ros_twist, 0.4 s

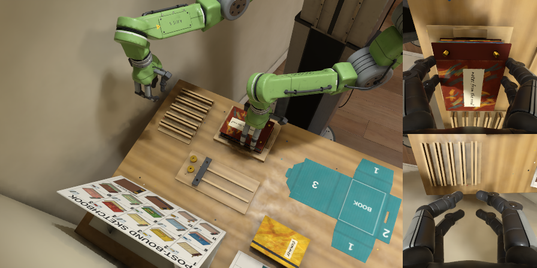R 499 -298 207, 0 0 -100, 98 21 0, 20, tips 19 -18 146, 18 18 147, -18 18 146, -18 -18 146. L 341 -1 54, 1 -2 -100, 98 21 0, 109, tips 18 64 147, 18 -61 147, -18 -61 147, -18 64 147. Base. Camera 779 252 1014, -28 -36 -89, -66 75 -9

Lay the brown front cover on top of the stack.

right_twist: {linear: {x: 0.000, y: 0.000, z: 0.000}, angular: {x: 0.00, y: 0.00, z: 0.00}}
right_gripper: {position: 0.019}
right_thumb: {thumb_x: 0.000, thumb_y: 0.000, thumb_z: 0.000}
right_index: {index_x: 0.000, index_y: 0.000, index_z: 0.000}
right_middle: {middle_x: 0.000, middle_y: 0.000, middle_z: 0.000}
right_ring: {ring_x: 0.000, ring_y: 0.000, ring_z: 0.000}
left_twist: {linear: {x: 0.000, y: 0.000, z: 0.000}, angular: {x: 0.00, y: 0.00, z: 0.00}}
left_gripper: {position: 0.114}
left_thumb: {thumb_x: 0.000, thumb_y: 0.052, thumb_z: -0.005}
left_index: {index_x: 0.000, index_y: -0.075, index_z: -0.005}
left_middle: {middle_x: 0.000, middle_y: -0.076, middle_z: -0.004}
left_ring: {ring_x: 0.000, ring_y: 0.071, ring_z: -0.008}
cmd_vel: {linear: {x: 0.000, y: 0.000}, angular: {z: 0.000}}
